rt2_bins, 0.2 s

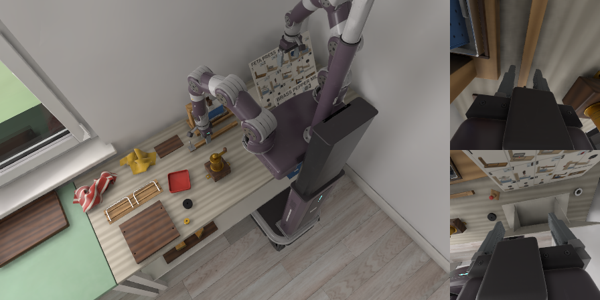R 351 -219 350, 0 0 -100, 0 -100 0, 94. L 403 272 35, 0 0 -100, -100 2 0, 40. Base. Camera -404 583 1345, 45 -23 -86, -56 -82 -7

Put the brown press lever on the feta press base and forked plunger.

0 128 128 128 128 128 128 0 128 128 118 128 128 128 147 128 128 128
